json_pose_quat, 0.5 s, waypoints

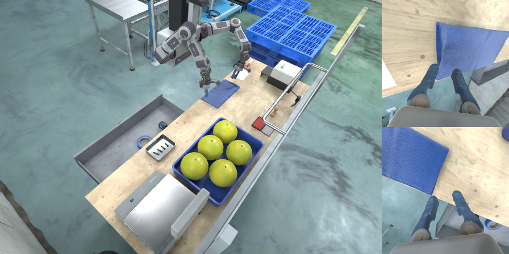R 365 -119 1024, 14 6 -99, 64 -77 5, 28. L 392 240 971, -3 -47 -88, -18 -87 46, 26. Base. Camera 927 -1122 2069, -34 52 -79, 78 62 7
{"right": {"position": [0.365, -0.119, 1.024], "rotation": [0.004, -0.936, -0.342, -0.078], "gripper": 0.028}, "left": {"position": [0.392, 0.240, 0.971], "rotation": [0.240, 0.967, -0.090, 0.009], "gripper": 0.026}, "base": [0.000, 0.000, 0.000]}

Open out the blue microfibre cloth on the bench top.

{"right": {"position": [0.348, -0.060, 0.984], "rotation": [-0.013, -0.925, -0.378, -0.034]}, "left": {"position": [0.348, 0.216, 0.982], "rotation": [-0.001, 0.927, -0.374, 0.031]}}
